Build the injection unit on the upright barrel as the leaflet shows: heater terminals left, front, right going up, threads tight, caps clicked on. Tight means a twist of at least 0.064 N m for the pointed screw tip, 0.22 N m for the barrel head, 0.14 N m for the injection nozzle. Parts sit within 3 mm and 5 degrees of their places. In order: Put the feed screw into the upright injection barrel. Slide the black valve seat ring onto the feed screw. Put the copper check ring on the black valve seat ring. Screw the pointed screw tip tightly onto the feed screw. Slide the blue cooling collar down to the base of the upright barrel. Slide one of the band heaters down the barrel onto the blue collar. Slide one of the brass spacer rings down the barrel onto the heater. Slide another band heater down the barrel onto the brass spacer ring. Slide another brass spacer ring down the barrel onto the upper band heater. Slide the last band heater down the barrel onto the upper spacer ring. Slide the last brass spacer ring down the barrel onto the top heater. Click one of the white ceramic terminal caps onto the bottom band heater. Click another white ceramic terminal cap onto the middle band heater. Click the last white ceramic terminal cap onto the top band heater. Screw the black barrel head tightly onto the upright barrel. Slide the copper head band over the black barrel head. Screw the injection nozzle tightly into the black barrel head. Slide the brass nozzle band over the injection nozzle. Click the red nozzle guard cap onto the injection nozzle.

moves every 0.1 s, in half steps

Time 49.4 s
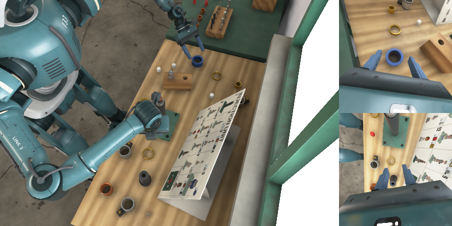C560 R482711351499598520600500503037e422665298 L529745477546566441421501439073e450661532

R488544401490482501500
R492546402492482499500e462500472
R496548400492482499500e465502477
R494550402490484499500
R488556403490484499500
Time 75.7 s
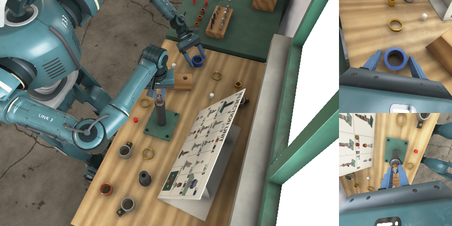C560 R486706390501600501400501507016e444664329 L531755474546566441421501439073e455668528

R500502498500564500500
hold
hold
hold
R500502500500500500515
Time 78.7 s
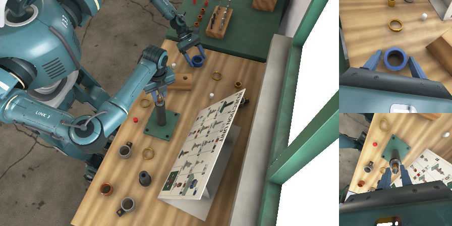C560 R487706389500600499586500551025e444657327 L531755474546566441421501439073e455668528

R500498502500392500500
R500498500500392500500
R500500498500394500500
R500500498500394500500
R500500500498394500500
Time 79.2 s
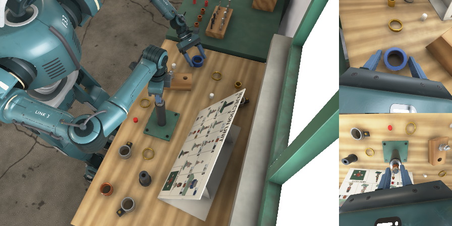C560 R487706390501600500515500599025e444656327 L531755474546566441421501439073e455668528

R500500502498392500500
R500500502500394500500
R500500498500394500500
R500500498500416500500
R500500500500458500500
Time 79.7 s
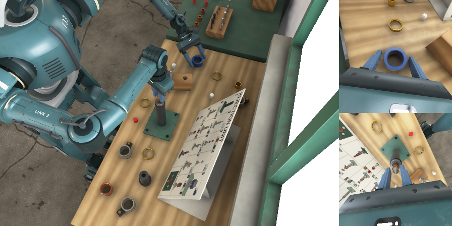C560 R486706390502600501428501569025e444655327 L531755474546566441421501439073e455668528

R500500500500488500500
hold
hold
R500500500500500500475
hold
hold
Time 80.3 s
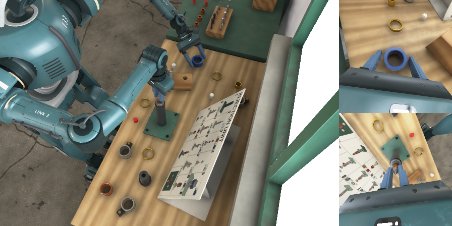C560 R486706390502600501426501568017e444655327 L531755474546566441421501439073e455668528

hold
hold
hold
R500500500500522500500
R500500500500560500500
R500502500500586500500
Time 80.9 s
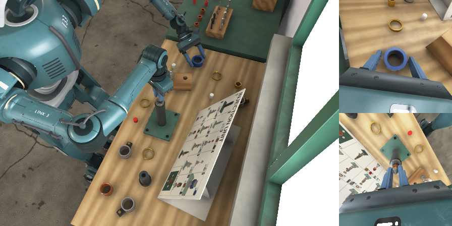C560 R487706390502600500441501581016e444655327 L531755474546566441421501439073e455668528

R500502500500596500500e498510498
R500502500500596500500
R500502500500596500500
R500502500500596500500
R500500500502598500500
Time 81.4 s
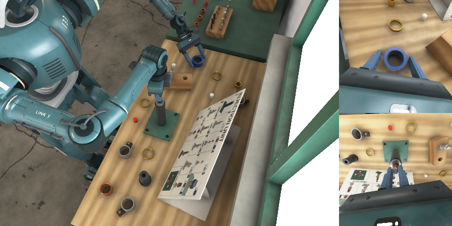C560 R487706390501600499516501599016e444656327 L531755474546566441421501439073e455668528

R500500502502596500500
R500502502500596500500
R500502500500596500500
R500500500500596500500
R500500498500592500500
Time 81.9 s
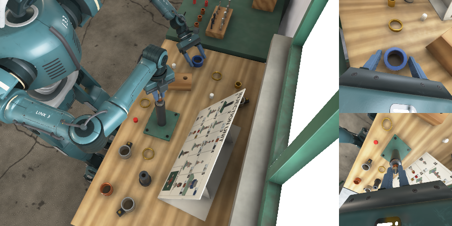C560 R487706389500600498590501544016e444657328 L531755474546566441421501439073e455668528

R500502500500586500500
R500502500500566498500
R500500500500542500500
R500500498500524500500
R500500500500516500500
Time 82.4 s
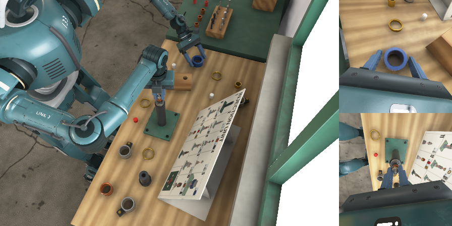C560 R487706389499600499600500494016e444657327 L531755474546566441421501439073e455668528

R500500500500516500500
R500500500500516500500e501508504
R502500500500512500500
hold
hold
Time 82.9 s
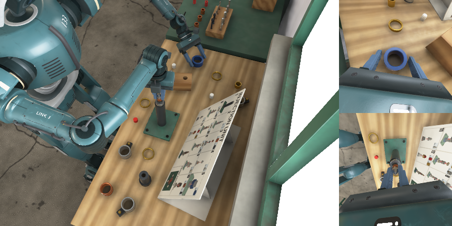C560 R487706389499600499599501483016e444658328 L531755474546566441421501439073e455668528

hold
R500500500500502500540 L500500500500500500460
R500500500500502500540 L500500500500500500460
R500500500500500500540 L500500500500500500460
R500500500500500500536 L500500500500500500460
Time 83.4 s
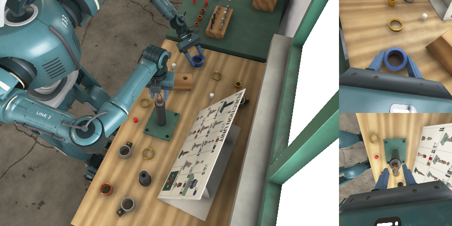C560 R487706389499600499599501483037e444658328 L531755474546566441421501439058e455668528

L500500500500500500490
L500500500500500500490
L500500500500500500490
hold
R500492500 L500494500
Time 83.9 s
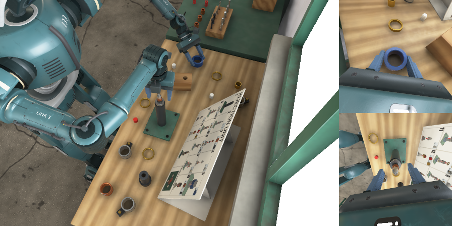C560 R487706389499600499598501483064e444658328 L531755474546566441421501439057e455668528

R500480500 L498482500500502500500
R496468497504498499500 L494462487500510500500
R491462491510494497500 L486442468500520502500
R481476475518490499500 L475430446500526502500
R466508457527486498500 L463426432500528500500
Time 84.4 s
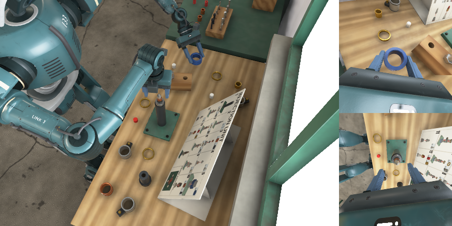C560 R485700385500600508599501488064e442657322 L527742466536567435413500451057e454662530

R452538443531482498500 L456428425500528500500
R442554437531482498500 L457426419500528500500
R440562439530482500500 L459430419498528500500
R441566443528484500500 L463434418498528500500
R443568443528484502500 L464434416500528500500
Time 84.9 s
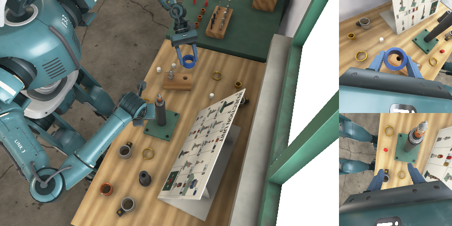C560 R471713371499594533600500503064e420672298 L517726447521566428404501473057e453659531

R443570443528484502500 L460436413500526500500
R445574444528484504500 L456436413500526500500
R449576448526484504500 L452436414500528502500
R454578453525484506500 L452436412498528502500
R458574458523486505500 L452440412498528500500e545496466
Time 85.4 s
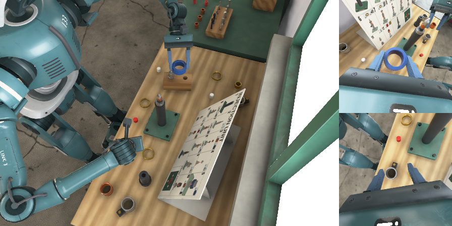C560 R456735356489582556598501518064e397682289 L504707422500567425400500499057e461659525

R466562469520488503500 L454444413500528500500e553490457
R476548484516490502500 L456444413500530500500e556496449
R484532496510494503500 L456450413500530500500e557500441
R492518503506496503500 L454456413500532500500e558494434
R495508503 L450468412498534500500
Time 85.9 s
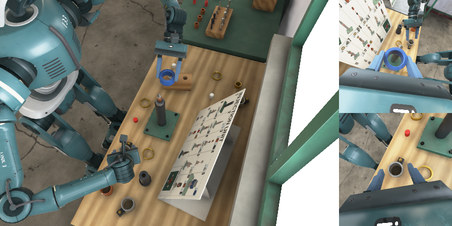C560 R451745353483575564597501525064e392687290 L492694399480567429404500528057e476658511

L449486418498536500500
L460516438498532500500
L477552464500522502500
L490566486500512502500
L496556497
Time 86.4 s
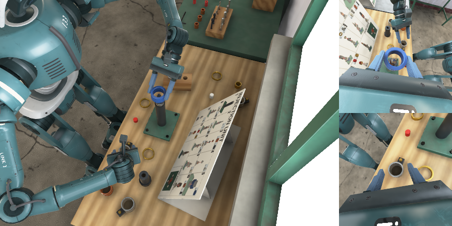C560 R451745353483575564597501525064e392687290 L485703388464566434412500547057e484663496

L500536500
R498500500 L500522498
L500512498
L500504500
hold
hold
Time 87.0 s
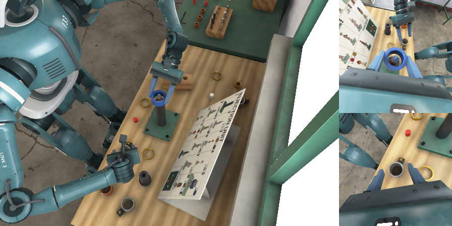C560 R451745353483575564597501525064e392687290 L485708388465566434412500547057e484665496

L502500500
L502502500
L502506500
L500508500
L502510500
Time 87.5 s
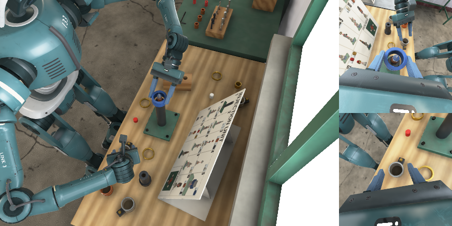C560 R451745353483575564597501525064e392687290 L485709388465566434412500547057e484666496

L502512500
L502512500
L502512500
L502510500
L500508500
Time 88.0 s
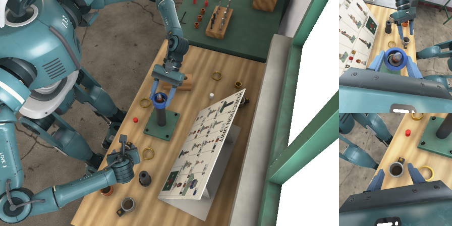C560 R451745353483575564597501525064e392687290 L486712388465566434412500547057e484667495

L500506500
L500506502
L500506502
L500506500
L500506498
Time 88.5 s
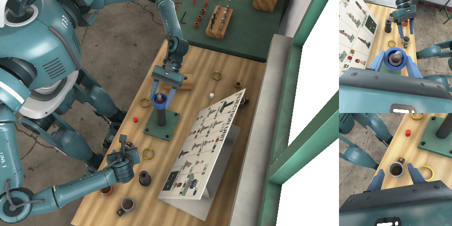C560 R451745353483575564597501525064e392687290 L485713388465566434412500547057e484668495

hold
L500500500
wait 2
R497514504 L500512500
R495530509 L502530498
R494538511 L500556498
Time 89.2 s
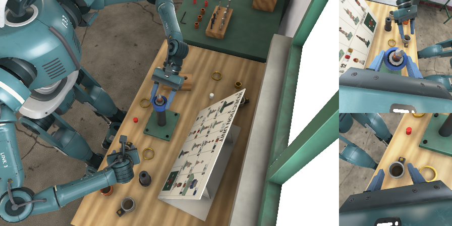C560 R450748354483575564597501525064e392688290 L485717388465566434412500547057e484670495

R498536512 L500576498e497528490
R499528510 L500592498
R497516506 L500596498
L500596498500500498500
R500502502 L500590498
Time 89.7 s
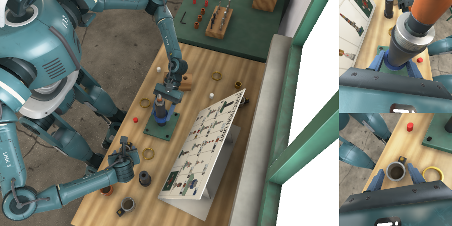C560 R450754356483575564597501525064e392691292 L485742388464566434412500548057e482680491

L502568498
L500546498
L502526498
L502514498
hold
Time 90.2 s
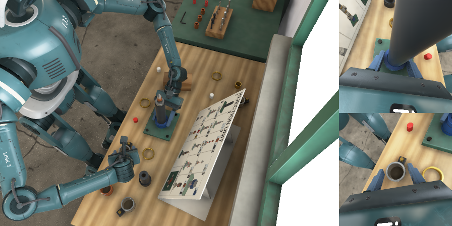C560 R450754357483575564597501525064e392691292 L485752388465567434412500548057e480686488

hold
L500500500
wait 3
R500500498500500500460 L500500500500500500514
R500500498500500500460 L500500500500500500510
R500500500500500500460
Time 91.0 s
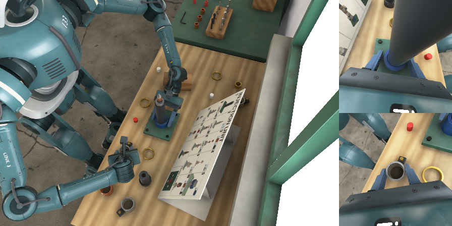C560 R450754356483575564597501525048e392691292 L485752388465567434412501548067e480686489

R500500500500500500460
R500500500500500500490
R500490502500500500490 L503492507
R500476502500500500490 L508484515
R503452505 L514468528500498500500
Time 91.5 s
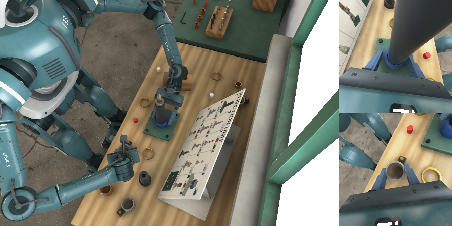C560 R450750357483575564597501525047e392690292 L486750390465567434412501547067e480685490

R509430509 L521456539500496500500
R520412519 L535446553502490500500
R528404528 L549444566502480500500
R534406533 L560452573502476500500
R537410536500502500500 L568460574502474500500
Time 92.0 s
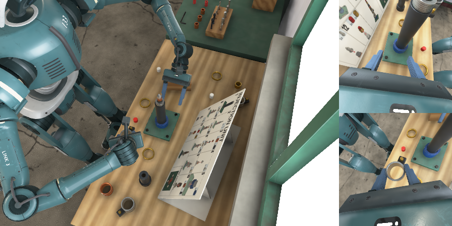C560 R456727363483575563597501525047e398684290 L498736406475568431406500534067e477676504

R539410538 L572470577502472500500
R541410540 L573478581502472498500
R545412541 L571488581502472498500
R551414542 L574496577502470500500
R554418546 L580500576504470501500e487484518
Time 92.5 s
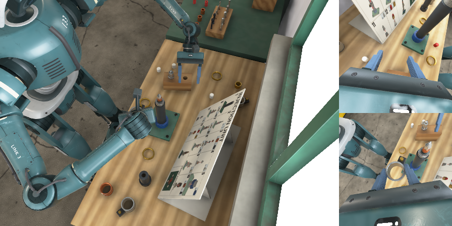C560 R467706373484576563597501524047e414677296 L516732425493569428400500510067e470671515

R553422550502502500500 L583500572504470501500e495488509
R557426555 L583506572504468499500e495494507
R557436557 L577516572502468500500e495498505
R557470555 L575524571502468500500
R555508552500502498500 L577530572504466501500
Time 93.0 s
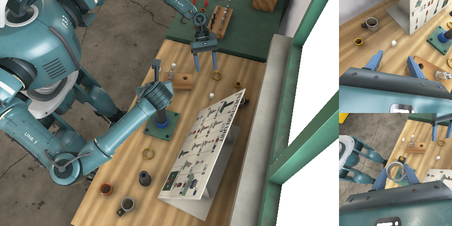C560 R483690388484575564597501523047e431669309 L539736446515571431402500478067e469669517

R538546534 L568538560504468501500
R520568513e504524515 L562544549502470500500
R506566499 L542542530502478498500
R500548498 L528536514502484498500
R498528500 L516524504502490500500
